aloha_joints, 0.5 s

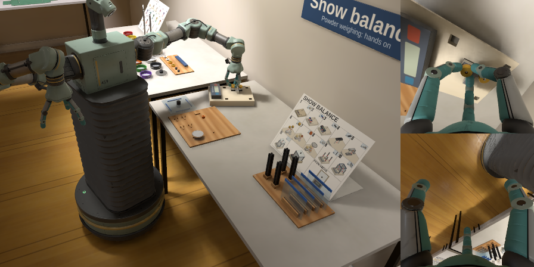R joints 125 67 -95 123 -112 133 100, 339 -328 305, 0 0 -100, 0 100 0, 142, tips 0 -82 147, 71 41 147, -71 41 147. L joints 68 103 -86 78 -108 89 58, 221 720 71, -2 -1 -100, -34 94 -1, 19, tips 0 17 145, 16 -10 146, -17 -3 145. Torso joints 283. Base. Camera 1520 -663 1029, -62 54 -58, 64 77 2
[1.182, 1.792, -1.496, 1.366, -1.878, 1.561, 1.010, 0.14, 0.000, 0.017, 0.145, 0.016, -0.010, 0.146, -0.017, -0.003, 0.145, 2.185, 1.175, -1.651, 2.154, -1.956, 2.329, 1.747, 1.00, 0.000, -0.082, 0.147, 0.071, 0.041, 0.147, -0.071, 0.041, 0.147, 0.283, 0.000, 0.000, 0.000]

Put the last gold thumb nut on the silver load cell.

[1.081, 1.802, -1.432, 1.382, -1.831, 1.514, -0.215, 0.03, 0.000, 0.013, 0.144, 0.009, -0.004, 0.142, -0.008, -0.009, 0.144, 2.191, 1.173, -1.651, 2.151, -1.955, 2.336, 1.743, 1.00, 0.000, -0.082, 0.147, 0.071, 0.041, 0.147, -0.071, 0.041, 0.147, 0.281, 0.000, 0.000, 0.000]
